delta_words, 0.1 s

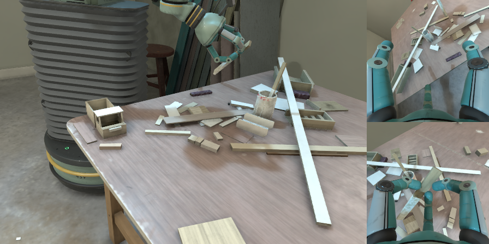R 181 173 734, 85 52 -9, -37 47 -80, 20, tips 0 -23 133, 16 9 132, -11 8 132. L 92 122 1172, 48 48 -74, -87 12 -48, 142, tips 0 82 147, 71 -41 147, -71 -41 147. Camera 437, 4 49 87, 100 -8 0

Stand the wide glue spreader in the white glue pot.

R right 28 up 7 away 22 tipnear 8 ccw 8 tipright 7 close 15t500504498i501499500m501496499 L right 0
